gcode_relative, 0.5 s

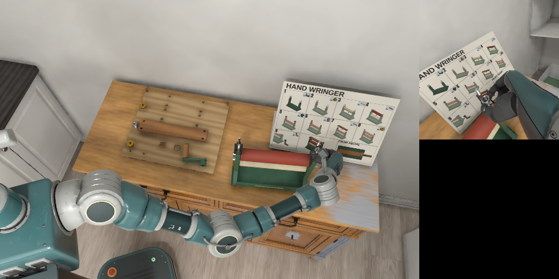R 136 -835 229, 76 6 -65, 4 -100 -5, 6, tips 15 32 124, 15 61 125, 7 45 64, -10 42 56, -22 42 52. Base. Camera -254 -348 1256, 47 -12 -88, -29 -96 -2

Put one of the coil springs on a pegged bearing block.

G91 G1 X-0.4 Y0.5 Z-9.0 A0.0 B0.0 C0.0 S0.0
